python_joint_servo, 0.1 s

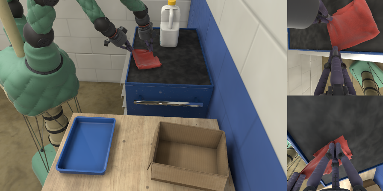R joints 6 15 53 67 -43 37 140, 594 -264 1014, 22 -11 -97, 88 -42 24, 5. L joints -48 32 50 78 -93 35 102, 488 -213 1034, 63 -11 -77, -36 -92 -17, 4. Torso joints 356. Camera -200 -1089 1677, 50 55 -67, 75 -67 0
right.servo_j([0.111, 0.255, 0.917, 1.165, -0.744, 0.644, 2.436])
right.gripper.move(0.005)
left.servo_j([-0.831, 0.564, 0.874, 1.354, -1.627, 0.614, 1.784])
left.gripper.move(0.004)
torso.move(0.356)

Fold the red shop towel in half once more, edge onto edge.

right.servo_j([0.086, 0.207, 0.855, 1.165, -0.673, 0.755, 2.429])
right.gripper.move(0.000)
left.servo_j([-0.856, 0.527, 0.772, 1.411, -1.542, 0.650, 1.555])
left.gripper.move(0.000)
